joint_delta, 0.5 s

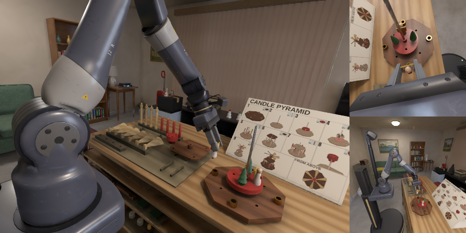R joints 9 33 98 -41 47 101, 478 -176 1026, 7 -49 -87, -99 -14 0, 33. Torso joints 589. Base. Camera -52 -377 1287, 77 57 -30, 61 -79 7

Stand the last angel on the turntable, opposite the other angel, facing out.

R590562422506497464496 B500500500
